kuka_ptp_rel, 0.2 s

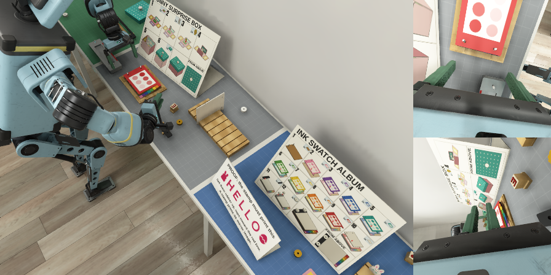R joints 36 123 -63 123 -121 -57 101, 380 -433 115, 77 62 -16, -3 -22 -98, 18. L joints 129 6 -98 104 -83 66 7, 392 -104 64, 0 -26 -97, -100 0 0, 110. Torso joints 381. Base. Camera 7 -1226 1168, 33 42 -84, 79 -61 0

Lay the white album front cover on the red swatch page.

R: PTP_REL {A1 3.15, A2 -1.49, A3 -4.27, A4 -1.01, A5 3.71, A6 -1.53, A7 -8.54}
